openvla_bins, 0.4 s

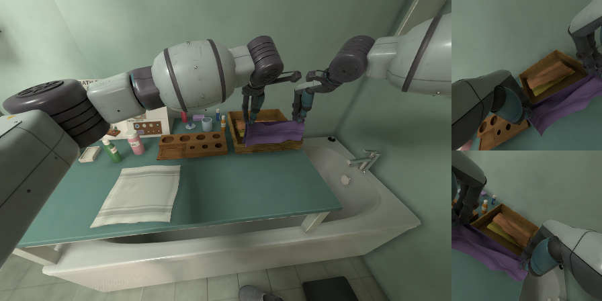R 290 -136 645, 0 77 64, -11 -64 76, 0, tips 22 43 154, 31 63 155, 5 64 154. L 98 -123 629, 0 76 64, 12 64 -76, 0, tips 22 -46 154, 30 -63 155, 6 -62 154. Base. Head -6 41. Camera 526, 0 -75 -66

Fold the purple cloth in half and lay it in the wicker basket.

135 106 152 125 129 127 0 128 128 128 128 128 128 128 128 128 135 108 151 124 128 128 0 128 128 128 128 128 128 128 128 128 128 128 128 128 128
